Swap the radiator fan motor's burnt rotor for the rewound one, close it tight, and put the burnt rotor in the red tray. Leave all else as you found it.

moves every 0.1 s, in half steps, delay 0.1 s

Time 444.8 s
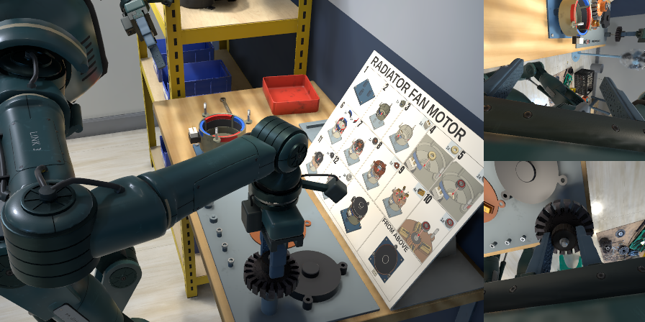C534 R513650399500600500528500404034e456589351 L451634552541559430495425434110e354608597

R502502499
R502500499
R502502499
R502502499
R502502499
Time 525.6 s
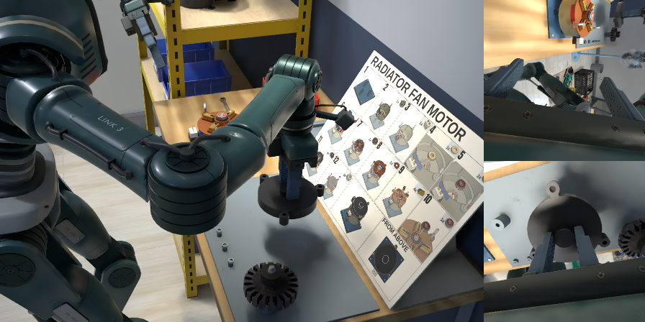C534 R521644442500600500528500404030e487592375 L451634552541559430495425434110e353606597

R468462565
R468470568
R467482571
R467492573
R467500571
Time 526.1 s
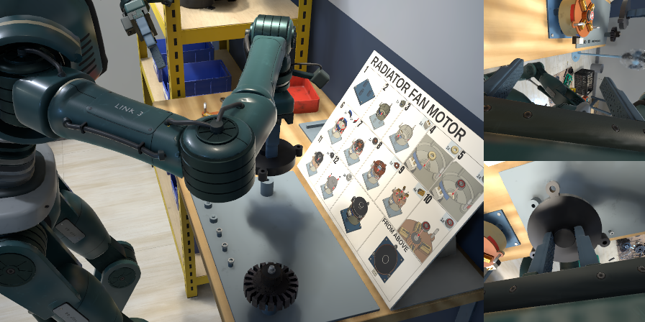C534 R512636460500600500528500404030e495590387 L451634552541559430495425434110e353606597

R469500572
R470496571500500500500
R470494574e521490570
R468496575
R466498575
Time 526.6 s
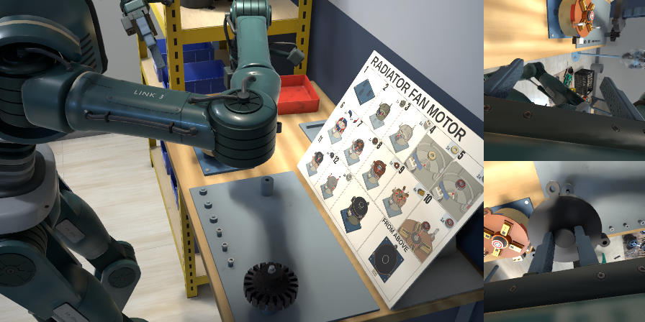C534 R504635479500600500528500404030e502590405 L451634552541559430495425434110e353607597

R464498573
R466496575
R470494574
R473498568
R476504559
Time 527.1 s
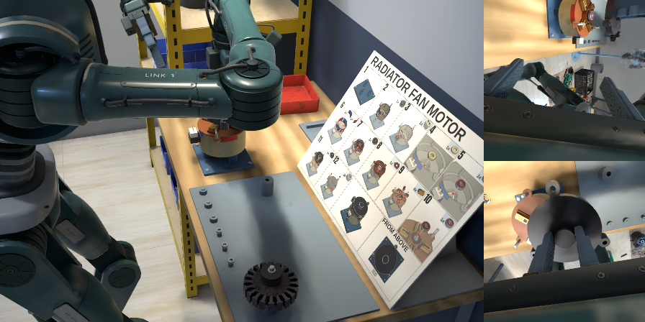C534 R495635499500600500528500404030e504589426 L451634552541559430495425434110e353607597

R481508544
R488510530
R494512515
R498512504
R500508500
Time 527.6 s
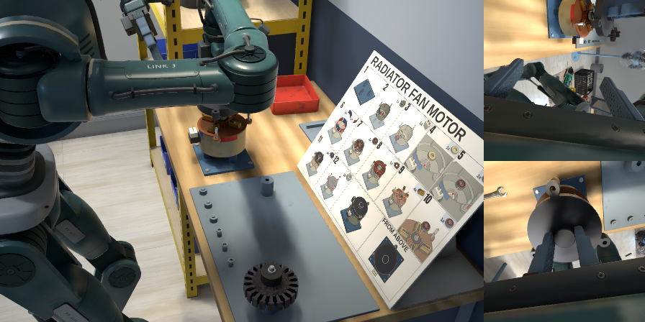C534 R490637510500600500528500404030e503590436 L451634552541559430495425434110e353607597

hold
R500500500
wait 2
R500500500
R500502500
R500504500
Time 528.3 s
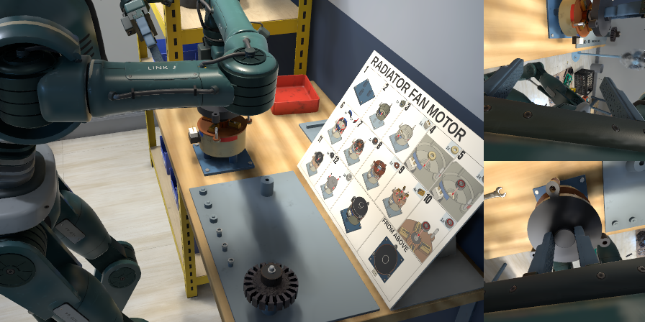C534 R490638510500600500528500404030e503590436 L451634552541559430495425434110e353607597

R501506502
R501506502
R501504502
R500502500
R500504500
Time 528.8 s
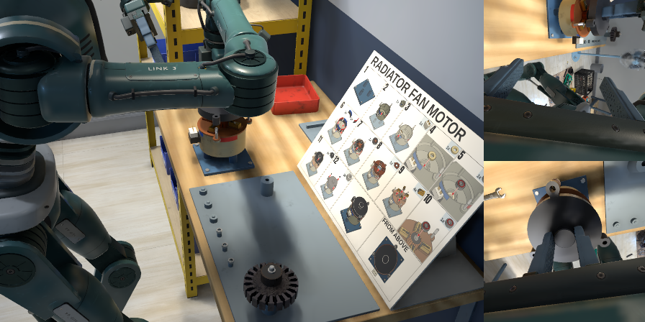C534 R491640510500600500528500404030e503591436 L451634552541559430495425434110e353607597

R500504500
R500504500
R500504500
R500504500
hold
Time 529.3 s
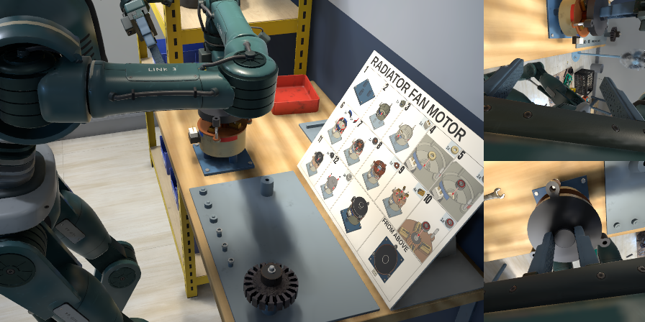C534 R491641510500600500528500404030e503592436 L451634552541559430495425434110e353607597

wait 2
R500500500
hold
R500502500
hold
R500502503
hold
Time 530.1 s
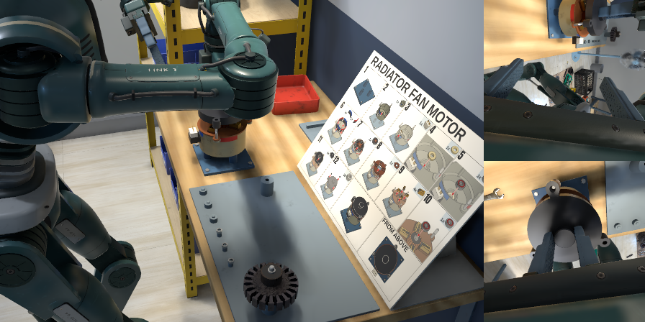C534 R491642510500600500528500404030e503592436 L451634552541559430495425434110e353607597

R498502501
R500502500
R500502500
R500502500
R500502500
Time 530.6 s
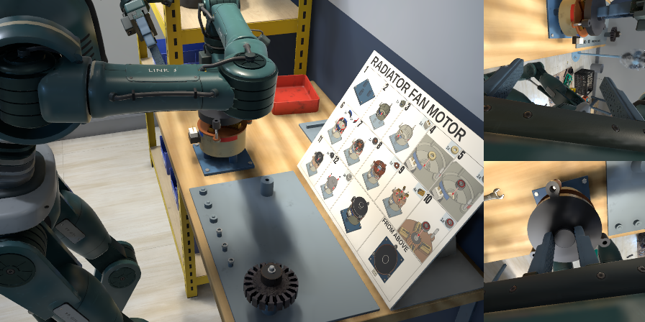C534 R491643511500600500528500404030e503593437 L451634552541559430495425434110e353607597

R500502500
R500502500
R500502500
R500502500
R500502500
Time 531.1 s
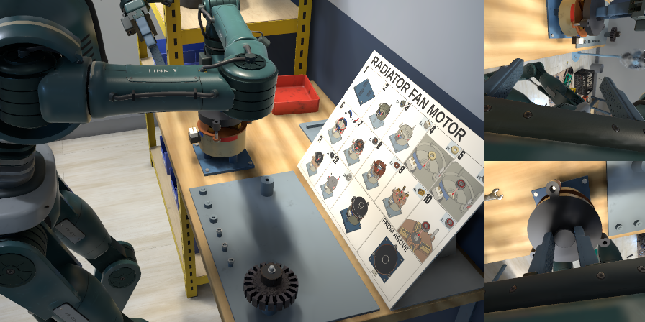C534 R491643511500600500528500404030e503593437 L451634552541559430495425434110e353607597

R501502502
R501502502
R501502502
R501504502
hold
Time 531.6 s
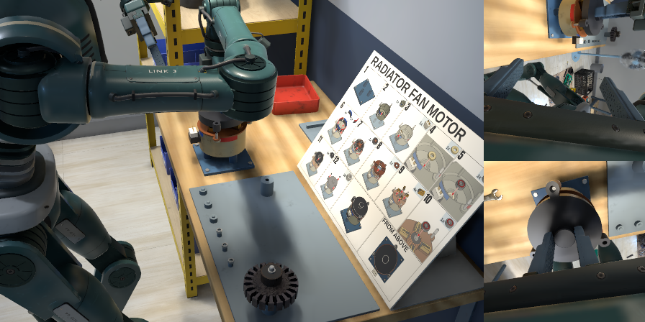C534 R491644511500600500528500404030e503593437 L451634552541559430495425434110e353607597

hold
R500502500
hold
R501502502
R500502500
R500504500
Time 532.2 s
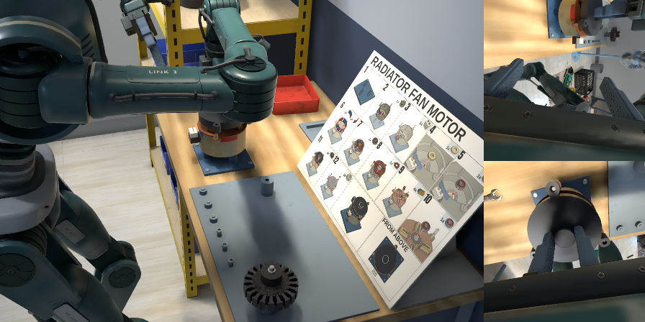C534 R491645511500600500528500404030e503594437 L451634552541559430495425434110e353607597

hold
R500502500
R500502500
R500504500
hold
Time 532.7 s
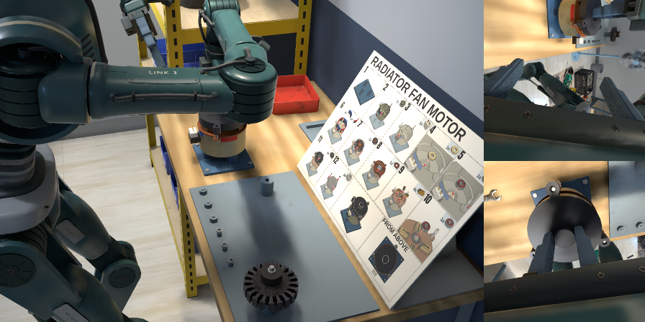C534 R491646511500600500528500404030e503594437 L451634552541559430495425434110e353607597

R500502503
R500502503
R501502502
R501502502
hold
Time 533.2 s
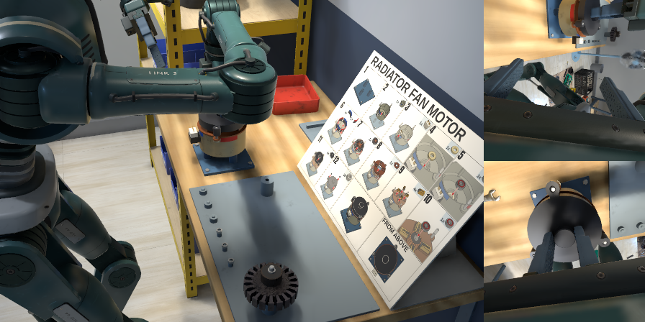C534 R491647511500600500528500404030e503595437 L451634552541559430495425434110e353607597

R501502502
R503502500
R502504499
R500504500
hold
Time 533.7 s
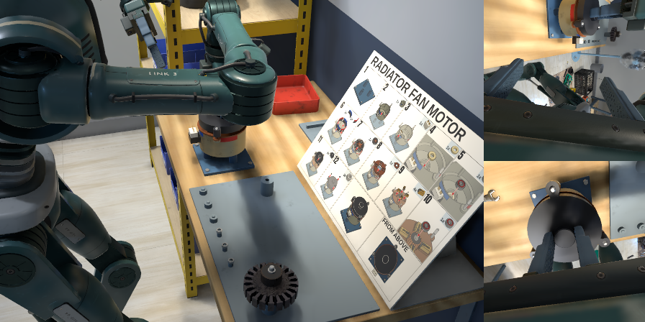C534 R491648511500600500528500404030e503595436 L451634552541559430495425434110e353607597

hold
R500500500
R498502501
R500504500
hold
R500502500
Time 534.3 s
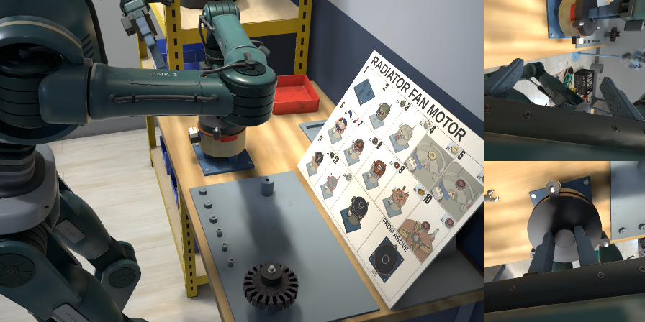C534 R491649511500600500528500404030e503596437 L451634552541559430495425434110e353607597

R500502500
R500502500
R500502500
R500504500
R499504498
R499506498
R500508497
R500500500
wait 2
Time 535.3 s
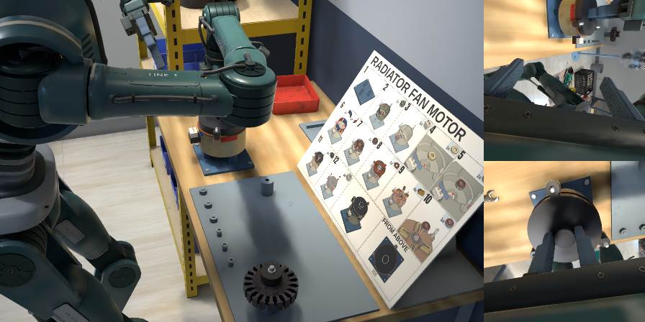C534 R491649511500600500528500404030e503596436 L451634552541559430495425434110e353607597

hold
hold
hold
R500500497500500500515
R500500497500500500511
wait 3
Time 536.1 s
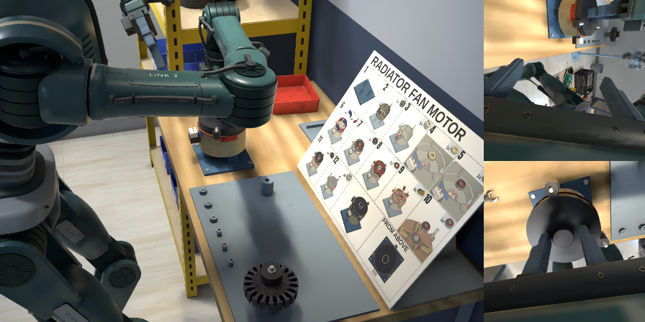C534 R491649510500600500528500404041e503596436 L451634552541559430495425434110e353607597

hold
R500482500
R501466494500500500503
R500468472
R500478443498500501492
R501490422
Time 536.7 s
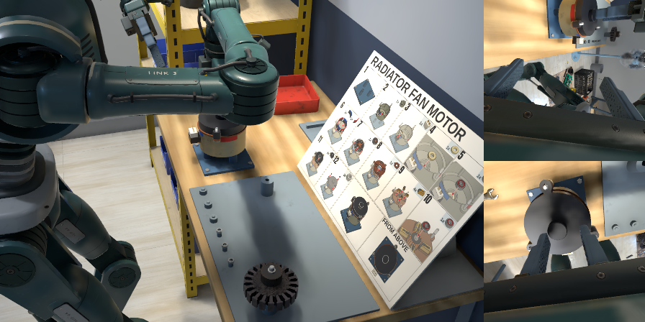C534 R491643506500600500528500404043e503593434 L451634552541559430495425434110e353607597

R499498410500500500494
R495504409
R495504409500500500497
R500506409
R505508411498500501497
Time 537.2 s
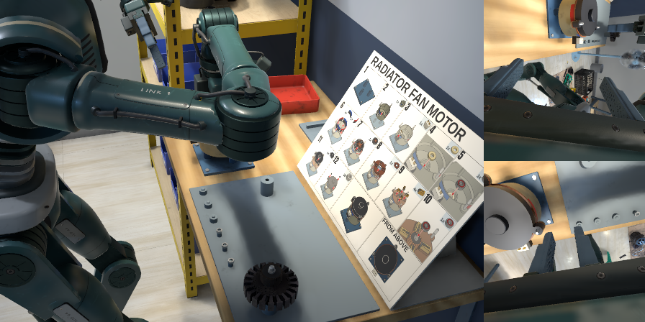C534 R490643482501600501528501404029e503593411 L451634552541559430495425434110e353607597

R505514411
R503522412
R501532419
R500540425498500501495
R500544428
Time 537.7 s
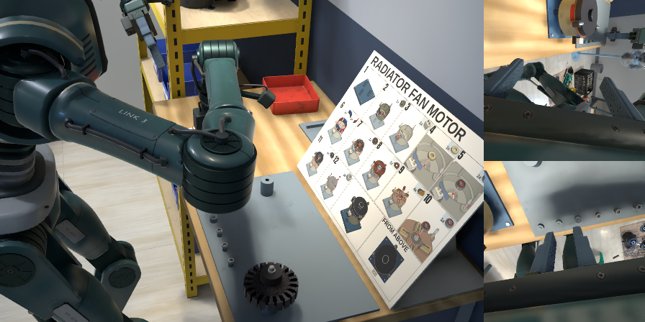C534 R491649459500600501528501404022e494595386 L451634552541559430495425434110e353607597

R502546426
R500546438
R498546453
R498542476
R498536491499500498503
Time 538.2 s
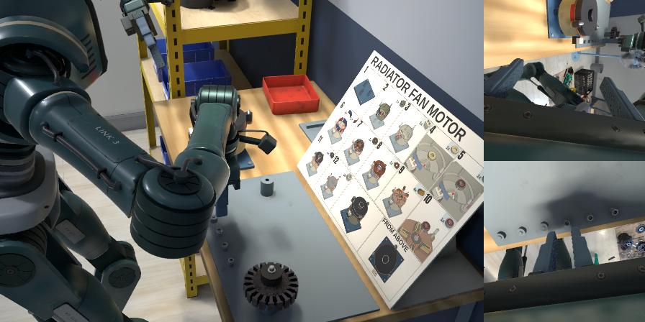C534 R491661443500600500528500404021e482598370 L451634552541559430495425434110e353607597

R500526497
R500518500500500500495
R501508502
hold
R500500500
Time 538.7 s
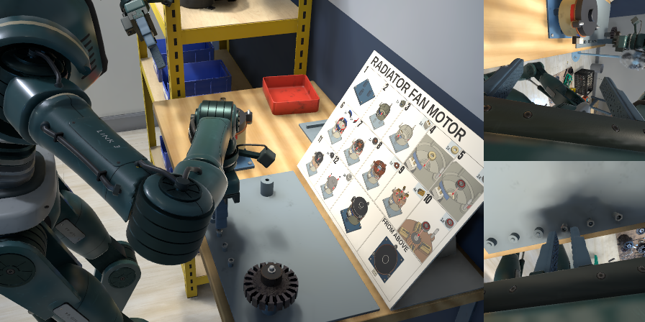C534 R491666443500600500528500404019e481600369 L451634552541559430495425434110e353607597

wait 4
R501502502
R500506503
R498508501
R500508500
R500506500
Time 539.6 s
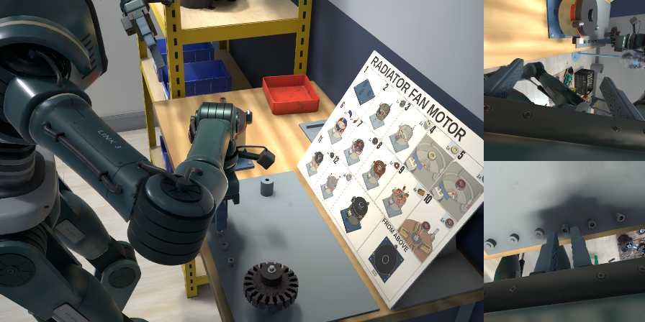C534 R491668443500600500528500404019e481600370 L451634552541559430495425434110e353607597

R500506500
R500506500
R502504499
R500504500
hold
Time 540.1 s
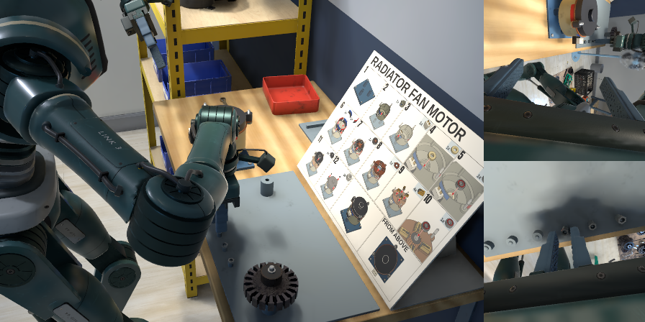C534 R491669443500600500528500404019e481601370 L451634552541559430495425434110e353607597

R499502498
hold
R500500500
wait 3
R500502500
R500504500
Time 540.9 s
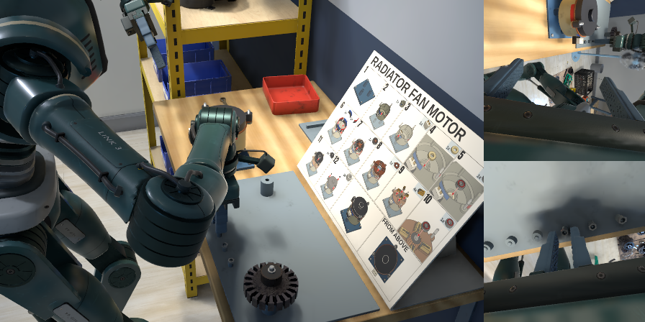C534 R491669443500600500528500404019e481601370 L451634552541559430495425434110e353607597

R499506498
R499506498
R499506498
R500508500
R500508500
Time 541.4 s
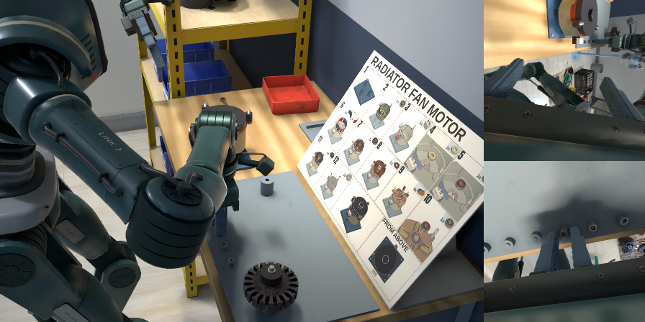C534 R491671443500600500528500404019e481602370 L451634552541559430495425434110e353607597

R497506500
R497504500
hold
hold
hold
R500500500500500500488
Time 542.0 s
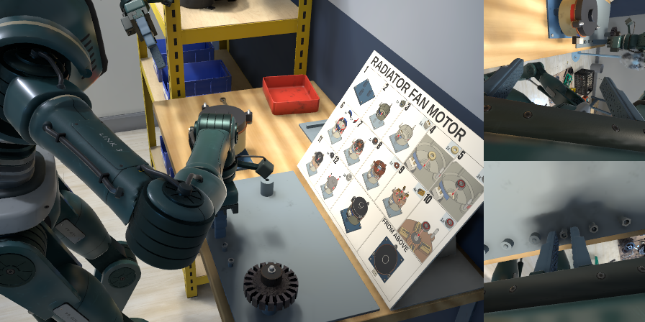C534 R491672443500600500528500404019e481602370 L451634552541559430495425434110e353607597

hold
hold
hold
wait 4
R501494502
R501490502
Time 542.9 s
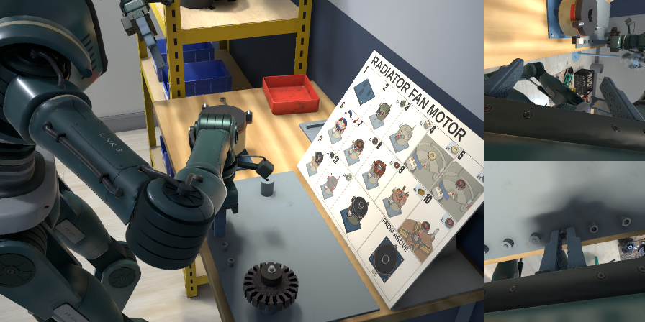C534 R491672443500600500528500404010e481602370 L451634552541559430495425434110e353607597

R501488502
R500488500e502488499
R500492500
hold
hold
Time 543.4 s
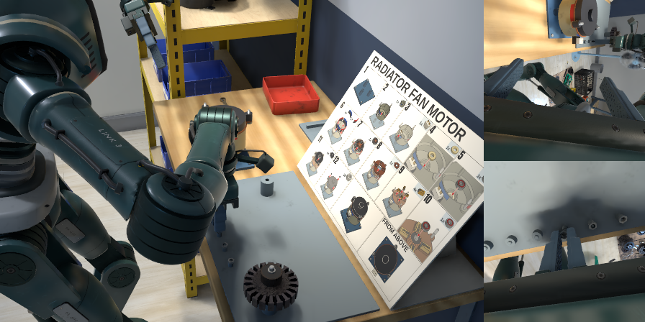C534 R491669443500600500528500404010e481600370 L451634552541559430495425434110e353606597

hold
R501486502
R501468507
R501452517
R500444528
R499444540
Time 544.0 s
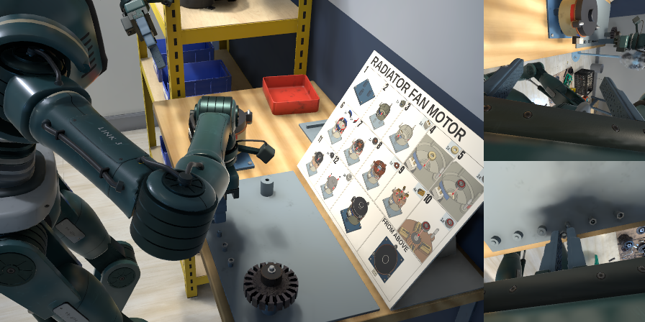C534 R491663445500600500528500404010e483599371 L451634552541559430495425434110e353606597

R498450548
R498454554
R499456555
R497460557
R497466559e537484560
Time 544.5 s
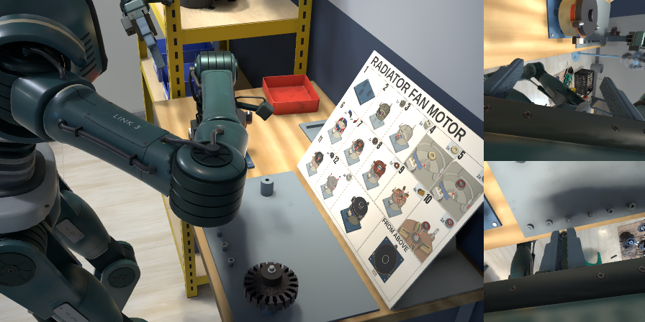C534 R490650458500600500528500404010e492596383 L451634552541559430495425434110e353606597

R496468568
R497472572
R497478569
R496482565
R495488566
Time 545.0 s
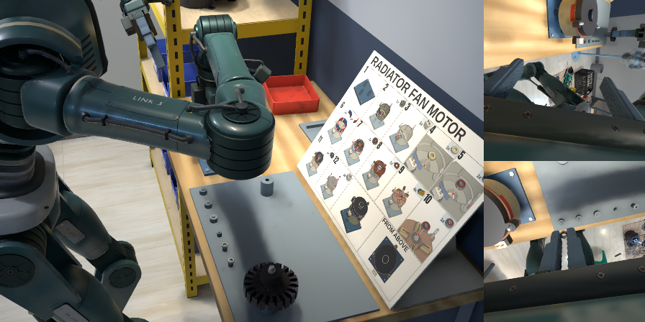C534 R489642475500600499528500404010e501593402 L451634552541559430495425434110e354607597

R493494568
R495498563
R496502555
R498510538
R499516524
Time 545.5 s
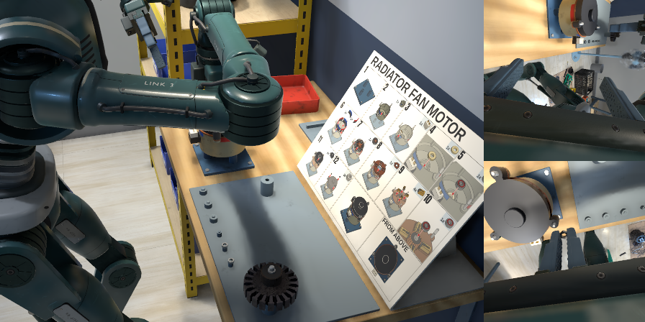C534 R488640492500600499528499404010e504592420 L451634552541559430495425434110e354607597

R499516511
R500512503
hold
R502504499
hold
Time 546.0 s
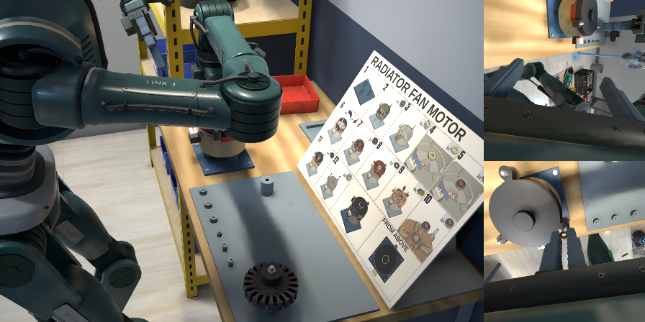C534 R488643496500600500528500404010e504594423 L451634552541559430495425434110e354607597

R500500500
hold
R500502500
R500506500
R500506500
R500506500
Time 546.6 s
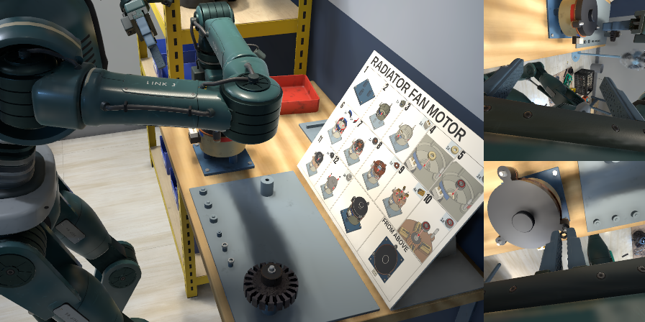C534 R488644496500600500528500404010e504594423 L451634552541559430495425434110e353607597

R502506499
R502508499
hold
hold
hold
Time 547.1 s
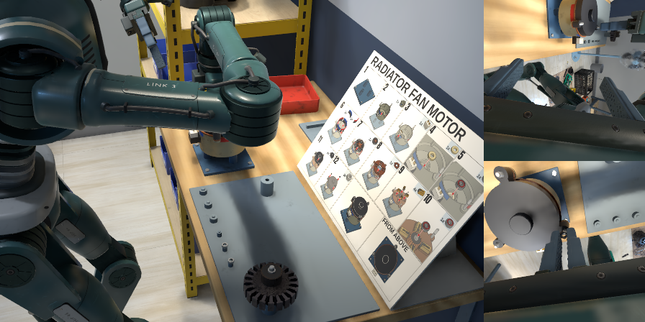C534 R488646495500600500528500404010e504595422 L451634552541559430495425434110e353607597

R499500498
R499502498
R499504498
R499504498
hold
hold
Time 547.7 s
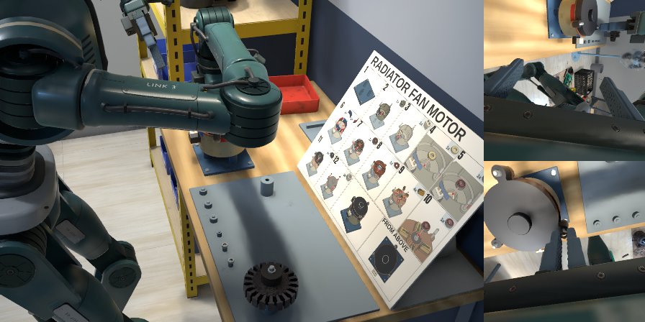C534 R488646495500600500528500404010e504595422 L451634552541559430495425434110e353607597

hold
R498502501
hold
R500502500
R500504500
hold
R498504501
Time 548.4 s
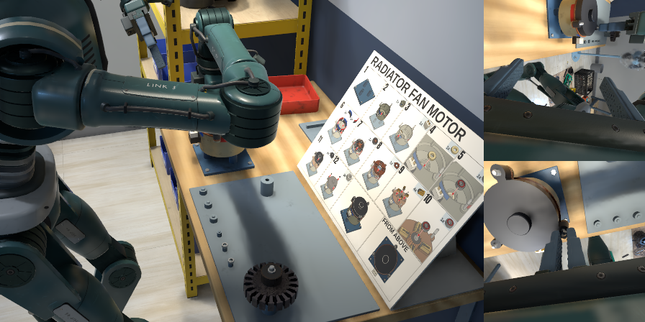C534 R488647495500600500528500404010e504596422 L451634552541559430495425434110e354607597

R500504500
R500506500
hold
R498504501
R500500500
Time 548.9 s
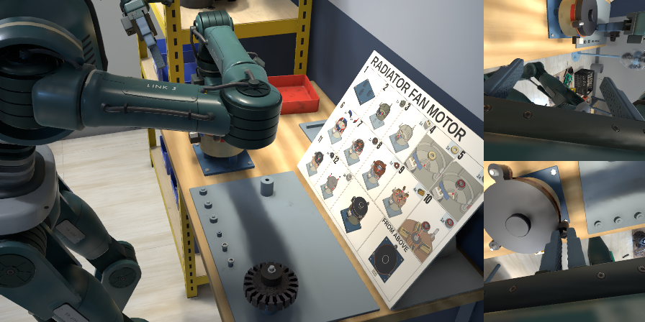C534 R488648495500600500528500404010e504596422 L451634552541559430495425434110e354607597

hold
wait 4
R501500502500500500504
hold
hold
hold
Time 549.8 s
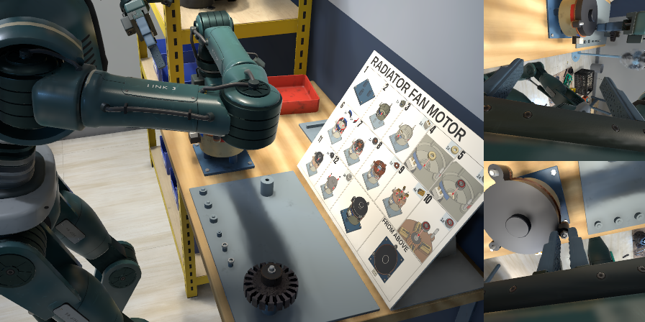C534 R488648495500600500528500404014e504596422 L451634552541559430495425434110e353607597

hold
hold
hold
R502500499
R503498500
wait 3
R500500500500500500496
hold
hold
